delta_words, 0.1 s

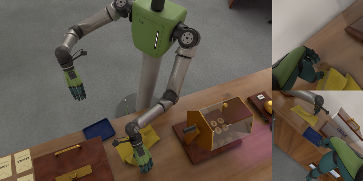R -257 924 629, 0 100 -1, 51 0 -86, 96, tips 15 -12 123, 21 106 124, 4 106 125, -13 107 122, -28 104 102. L 92 1073 255, 11 97 -20, -43 23 87, 33, tips 14 -23 124, 21 -71 125, 4 -71 126, -13 -72 122, -28 -74 109. Camera 1094, 5 82 57, 100 -6 0

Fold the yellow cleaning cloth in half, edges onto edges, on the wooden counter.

R right 0 L right 4 up 5 near 5 tipaway 1 open 1t500500500i500500500m500500500r500500500l500500500
